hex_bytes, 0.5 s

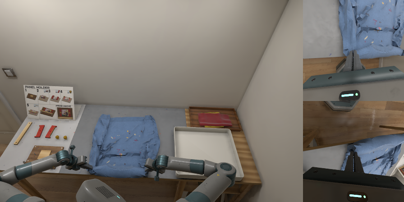R -10 1285 627, -36 90 25, -89 -41 20, 4. L -404 1283 642, 38 90 22, 90 -41 13, 4. Base. Camera 1349, 1 70 71, 100 -2 0

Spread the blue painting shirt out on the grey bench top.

A427388507DC96189CF8A5DF72A83B7E069377AF92800800800
